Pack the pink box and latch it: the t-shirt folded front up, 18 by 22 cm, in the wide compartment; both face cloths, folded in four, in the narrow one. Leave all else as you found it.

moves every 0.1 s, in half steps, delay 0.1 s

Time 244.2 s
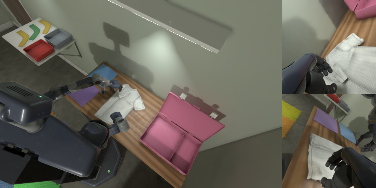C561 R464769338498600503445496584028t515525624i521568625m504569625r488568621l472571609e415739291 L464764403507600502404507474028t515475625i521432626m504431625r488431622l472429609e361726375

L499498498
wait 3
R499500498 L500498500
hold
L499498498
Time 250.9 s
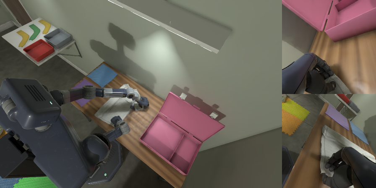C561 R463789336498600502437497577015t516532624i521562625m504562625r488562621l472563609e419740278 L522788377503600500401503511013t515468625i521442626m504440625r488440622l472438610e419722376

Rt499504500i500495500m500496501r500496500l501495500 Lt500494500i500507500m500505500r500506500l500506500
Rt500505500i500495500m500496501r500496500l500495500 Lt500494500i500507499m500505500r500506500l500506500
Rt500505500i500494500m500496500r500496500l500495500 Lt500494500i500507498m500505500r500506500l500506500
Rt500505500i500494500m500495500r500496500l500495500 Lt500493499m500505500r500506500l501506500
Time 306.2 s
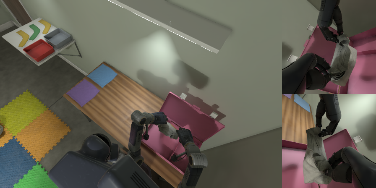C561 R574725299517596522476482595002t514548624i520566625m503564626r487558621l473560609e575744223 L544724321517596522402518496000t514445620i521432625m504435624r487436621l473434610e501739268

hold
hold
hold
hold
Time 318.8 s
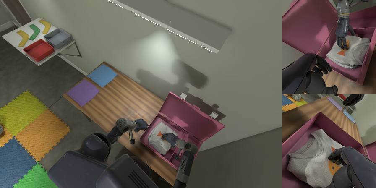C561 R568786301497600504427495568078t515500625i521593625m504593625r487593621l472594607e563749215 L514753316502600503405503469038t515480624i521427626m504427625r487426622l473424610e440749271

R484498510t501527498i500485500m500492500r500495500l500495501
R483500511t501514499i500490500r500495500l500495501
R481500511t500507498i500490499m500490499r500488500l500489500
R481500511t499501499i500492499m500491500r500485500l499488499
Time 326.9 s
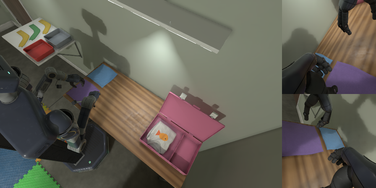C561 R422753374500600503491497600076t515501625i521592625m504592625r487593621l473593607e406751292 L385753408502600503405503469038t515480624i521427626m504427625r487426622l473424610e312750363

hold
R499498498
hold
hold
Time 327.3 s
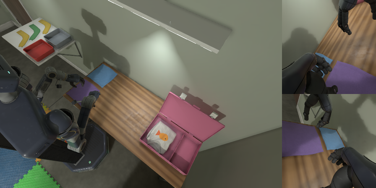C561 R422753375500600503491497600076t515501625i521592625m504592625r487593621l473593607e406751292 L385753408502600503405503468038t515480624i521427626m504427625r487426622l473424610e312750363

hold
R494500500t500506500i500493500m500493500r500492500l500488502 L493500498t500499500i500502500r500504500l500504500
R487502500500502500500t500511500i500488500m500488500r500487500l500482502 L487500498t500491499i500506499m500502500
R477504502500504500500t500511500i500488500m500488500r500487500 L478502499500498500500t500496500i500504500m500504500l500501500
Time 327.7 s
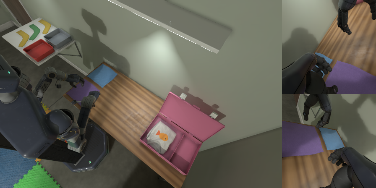C561 R421753375500600503491497600070t515504625i521588625m504588625r487589621l473587609e407751292 L384753408502600503405503468037t515480624i521428626m504427625r487428622l473426610e311749363

R468504505500504500500t500510500i500488500m500488500r500488500l500489500 L470506500t500492499i500505499m500503500l500501500
R456508508500506500500t500510500i500488500m500488500r500489500l500496500 L458510502500496500500t501484496i500509498m500506499
R448514510500508500500t500510500i500495500m500495500r500495500l500497500 L450514503500494500500t499501500i500499500m500501500
R444520510500508500500t500509500i500495500m500495500r500495500 L446518503498494501500
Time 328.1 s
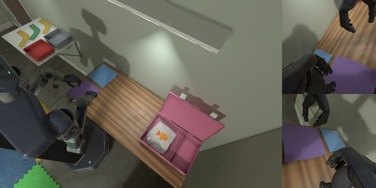C561 R413755377500600503495497600041t515517625i521573625m504573625r487573621l472573609e405751289 L377755409502600503406503466017t516466622i521436624m504432625r487430622l473428610e301746362

R444524510498510501500t500503499i500497499 L443522502498496501500t499510502
R446526509498510501500t501513497i500489498m500493499 L444526503498496501500
R447530511500510500500t500504499i500498500m500499500 L448530502498494501500
R448536508500512500500t501512498i500496500m500498499 L451534501500494500500
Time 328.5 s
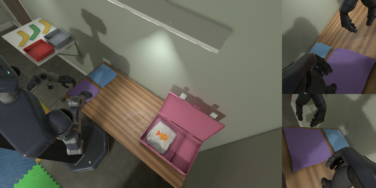C561 R401761379500600501503499600025t516527623i521566624m504568625r487570621l472572609e405750287 L365760410501600501407502462029t515475624i521431625m504431625r487430622l472428610e287737354

R450538508500512500500t499495501i500504501m500502500 L454538502500494500500
R453540506500512500500 L456542501499492503500e472462465
R460544506498512501500 L458546501499492503500
R463550505498512501500t500497501 L464550500498494501500
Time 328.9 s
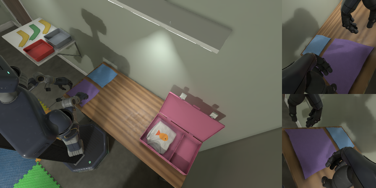C561 R390769381500600501512499599028t515526624i521568625m504569625r487570621l472572609e406750285 L355769410501600501409501457029t515475624i521431625m504431625r487430622l473428610e280728345

R469554503500512500500 L468554501498494501500
R476556498500508500500 L475556501500494500500
R482554498500504500500e481496483 L482554498
R489546500 L489546498500498500500
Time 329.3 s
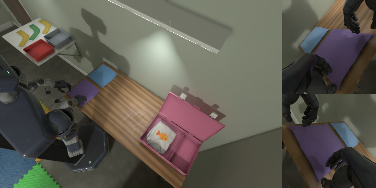C561 R384781382501600500519500598030t515524624i521569625m504569625r487570621l472572609e406749285 L348781411501600500411500453029t515475624i521431625m504431625r487430622l473428610e278724340

R493536498501502502500 L494536500501498502500
R497524499 L499522498
R499514498 L499512498
L499506498
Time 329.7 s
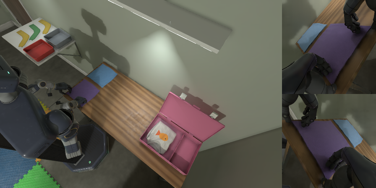C561 R382789382500600500520500598029t515524624i521568625m504569625r487570621l472572609e403749282 L347788411500600500412500453029t515475624i521431625m504431625r487430622l473428610e278725339

hold
Ri501501500m500500501 Li501500500
hold
Rt500505500i500497501m500497501r500496500l500496500 Lt500496500i500504500m500504500r500505500l500504500
Ri500497500m500495500l500495500 Lr500506500l500505500
Rt500505500i500496500r500496500l500495500 Lt500496500i500504500m500505500r500506500
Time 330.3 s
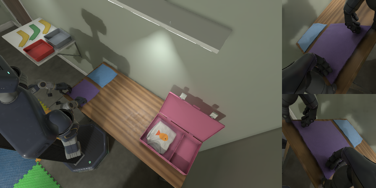C561 R382789382500600501520499598028t515525624i521568625m504569625r487569621l472572609e403749282 L347788411501600500412501453028t515475624i521432625m504431625r487431622l472428610e278724339

R501504497t500505500i500494500m500495500r500496500l500495500 Lt500496500i500505500m500504500r500506500l500506500
Rt500504500m500495500r500496500l500495500 Li500505500m500504500r500506500l500506500
Rt500504500i500495500m500495500r500496500l500495500 Lt500497500i500505500m500505500r500506500l500506500
Rt500504500i500493500m500495500r500496500l500494500 Lt500497500i500506500r500506500l500506500
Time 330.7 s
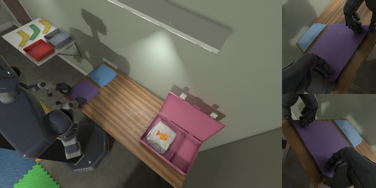C561 R382788382500600501520499598017t515532625i521563626m504564625r487564621l472565609e403749282 L347788411501600500412501453018t515470624i521436626m504436625r487439622l472436610e278725339

Rt500505500m500495500r500496500l500494500 Lt500496500i500506500m500505500r500506500l500506500
Rt500505500i500493500m500495500r500495500l500494500 Lt500496500i500506500m500505500r500506500l500506500
Rt500505500i500492499m500494500r500495500l500494500 Lt500496500i500507499m499505500r500506500l500506499
Rt499505500i500492499m500494500r500495500l500494500 Lt500496500i500508499m499505500r501506499l500506499
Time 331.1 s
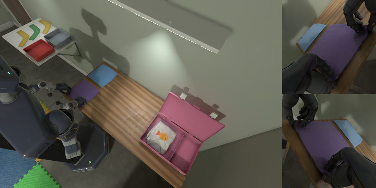C561 R382788382500600501520499598007t516536625i521558626m504559626r487559621l472558609e403749282 L347788411501600500412501453010t515466624i521441626m505441625r487446622l472443610e278725339

Rt499506499i500492498m500494499r500495500l501494500 Lt500495500i500508499m500505500r501505499l500506500
Rt499508499i500492498m500498499r500495500l501495500 Lt500495500i500507499m500506500
Rt499506499i499496499m500497499r500493500 Lt499495500i500508498m500506499
Rt500509497i499494498m500496498 Lt499494500m500506499
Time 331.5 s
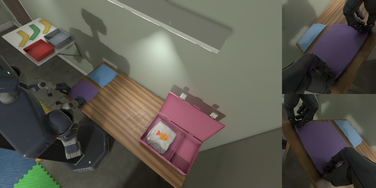C561 R382788382500600501520499598002t516538626i522553626m504556626r487552622l472551610e403749282 L347788411501600500412501453001t516462625i522447626m504446626r488452621l472450610e278725339

Rt500514495i499491497m500494498 Lt500493499m500501499
Rt500515495 Lt500494499i499503499m500501499
Lt500491497i498506498m500503499
Lt500487495i498508497m501505498
Ri498491497 Lt501487495i499509497
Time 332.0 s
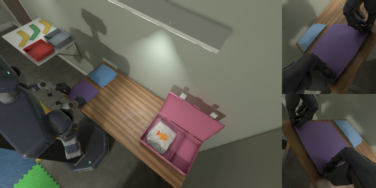C561 R382788382500600501520499598000t516539625i522553626m504555626r487547621l473549610e403749282 L347788411501600500412501453000t515460625i521448626m503448626r488453621l472451610e278725339

hold
Rt501518494i498489496m500494498 L498504501t501484494i499511496m500505498
R504502499t502528488i498483493m500491496 L498500501t502474488i498516493m500508496
R504496499t504538480i498478489m501488494 L501496502t504465481i497521490m500511494
R507488502i497477489 L504488505t504466482i496521490
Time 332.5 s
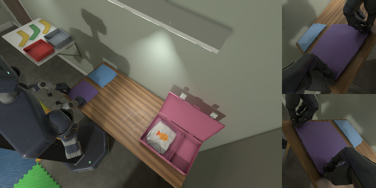C561 R382788382500600500520500598000t515540625i521553626m504554626r487547621l473549610e403749282 L347788411500600500412500453000t515452622i523452625m504451625r488453621l472451610e278725339

R509478507 L506476506t505475486i496516492
R510466511 L510468509i497516492m503508496
R514460516 L514462514t506478487
R518462519t505530483i497483491 L518462519i498517491
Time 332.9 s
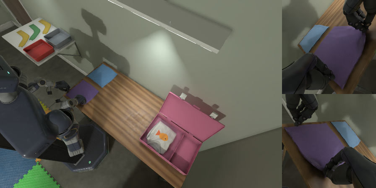C561 R384783384500600500520500598000t514548623i522548625m505555626r487547621l473549610e406750286 L348783413500600500412500453000t514446620i521453625m503451624r488453621l472451610e279726340

R521464522 L521464522t502501500i499503498m501502499r500496500l501496500
R522468524i497484492 L524466525t503491496i498508496m500504498
R525472527 L525468529t503486493i498511495m500506497
R525476529500500500500 L526474531t505479488i498515493m501508496l500499500
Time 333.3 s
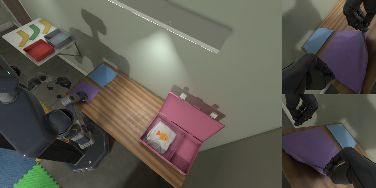C561 R388775389500600500520500598000t513550622i521547624m505556627r487547621l473549610e420752298 L353775418500600500412500453000t514447620i521452624m504450625r488450621l473448609e282731346

R526478531t506526485 L526480531t504485492i499512495m501507497
R529484532e542488546 L529484532t504489494i499510495m501505497e528528543
R531490531 L529488534t503491495i498509496
R531496533 L529496534t502492496i496506497m501504498
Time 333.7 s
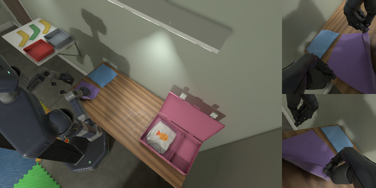C561 R395771397500600500520500598000t513550622i521547624m505556627r487547621l473549610e431750310 L359771426500600500412500453000t514446620i523453624m503451625r488449621l473447609e288738356

R532502535 L529502534t504485492i497511495m501506497
R529506534 L529506534i498512494
R529512534 L529512534t505486493i499512494
R529518532 L529518532t506489495i501511495
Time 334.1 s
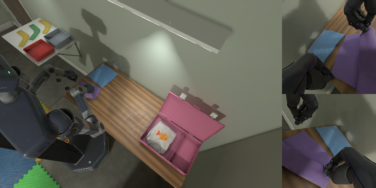C561 R401772405500600500520500598000t513550622i521547624m505556627r487547621l473549610e436748316 L366772434500600499412500453000t512445619i519452624m502450625r488449621l473447609e297744364

R525524529 L525524529t505488493i499510495
R522528524 L522528524t503489494i496507497
R518532519 L518530521t503488494i497508496
R514528516 L514528516t504487493i497509496
